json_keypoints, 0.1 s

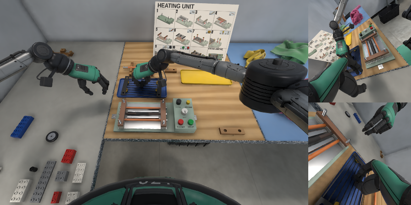R 578 60 838, 26 3 -97, 0 100 3, 8, tips 16 36 124, 22 59 125, 7 58 125, -10 43 56, -22 42 51. L 470 237 907, 0 0 -100, -25 97 0, 36, tips 15 -21 124, 24 -72 125, 6 -72 126, -10 -40 66, -21 -39 60. Base. Head 0 52. Camera 98 0 1363, 57 0 -82, 0 -100 0
{"right": {"points": [546.9, 55.9, 953.9, 577.6, 45.9, 837.5, 577.5, 73.9, 838.5], "thumb": [15.6, 35.5, 124.1], "index": [22.1, 58.9, 125.2], "middle": [6.6, 58.1, 124.8], "ring": [-10.1, 43.1, 55.5], "little": [-21.9, 41.7, 51.1]}, "left": {"points": [469.8, 236.0, 1027.1, 462.7, 263.6, 907.2, 476.5, 209.4, 907.0], "thumb": [14.7, -21.2, 124.1], "index": [23.7, -72.1, 125.4], "middle": [6.4, -72.1, 125.6], "ring": [-9.8, -39.8, 66.0], "little": [-21.4, -38.7, 59.8]}, "base": [0.0, 0.0, 0.000], "head": [-0.001, 0.909]}

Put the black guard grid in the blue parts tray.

{"right": {"points": [546.9, 55.8, 953.2, 577.7, 49.6, 837.0, 577.7, 69.6, 837.6], "thumb": [15.6, 34.5, 124.1], "index": [22.2, 60.1, 125.2], "middle": [6.6, 59.2, 124.9], "ring": [-10.4, 42.6, 55.6], "little": [-21.4, 41.2, 51.9]}, "left": {"points": [469.9, 236.0, 1026.9, 462.5, 264.5, 907.1, 476.9, 208.5, 906.8], "thumb": [14.7, -20.2, 124.1], "index": [23.7, -73.1, 125.5], "middle": [6.4, -73.1, 125.6], "ring": [-9.9, -39.7, 65.9], "little": [-21.2, -38.7, 59.9]}}
